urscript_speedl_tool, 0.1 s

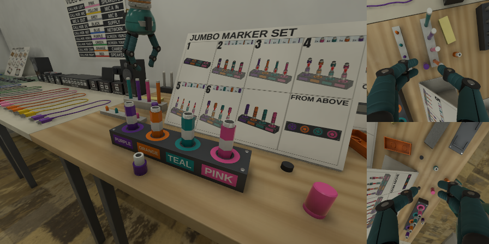R 313 -37 167, 1 100 0, 2 0 -100, 39, tips 0 -29 145, 12 28 146, -12 28 146. L -130 31 528, -10 96 25, 70 -11 70, 39, tips 0 28 145, 12 -27 146, -12 -27 147. Base. Head 40 25. Camera 206, 0 42 91, 100 0 0

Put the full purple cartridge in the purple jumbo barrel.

speedl(in_tool([0.000, 0.000, 0.000, 0.00, 0.00, 0.00]), a=5) # right
rq_move(175) # right
set_thumb([0.000, 0.000, 0.000]) # right
set_index([0.000, 0.000, 0.000]) # right
set_middle([0.000, 0.000, 0.000]) # right
speedl(in_tool([0.198, 0.040, 0.094, 0.32, -0.55, -0.23]), a=5) # left
rq_move(177) # left
set_thumb([0.000, 0.000, 0.000]) # left
set_index([0.000, 0.000, 0.000]) # left
set_middle([0.000, 0.000, 0.000]) # left
set_base([0.000, 0.000, 0.00])
set_head([0.00, 0.00])
